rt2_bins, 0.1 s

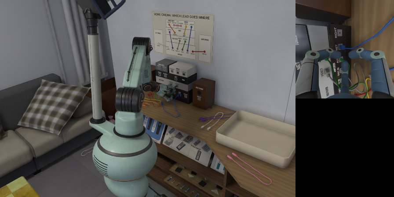R 567 223 91, 80 -25 -55, -38 51 -78, 22, tips 0 -19 133, 17 10 133, -16 10 132. Base. Camera -716 -866 923, 61 65 -45, 70 -71 -7

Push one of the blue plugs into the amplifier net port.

0 126 128 128 142 127 113 215 128 128 128 128 128 128 128 128 128 128 128 128
